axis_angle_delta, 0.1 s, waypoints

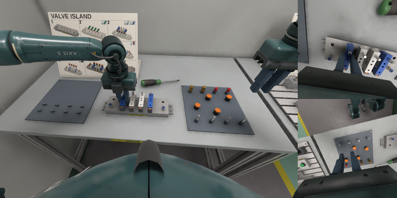R 363 -306 191, 0 0 -100, 7 100 0, 20. L 449 101 47, 0 0 -100, -7 -100 0, 17. Base. Head 0 48. Camera 108 0 428, 67 0 -74, 0 -100 0

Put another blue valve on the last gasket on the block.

right position: 0.1 0.9 0.2
left position: 0.1 0.0 0.0; rotation: 0.63 -0.68 0.38 0.1; gripper: 2.7
base: 0.0 0.0 0.0
head: -0.3 -0.2
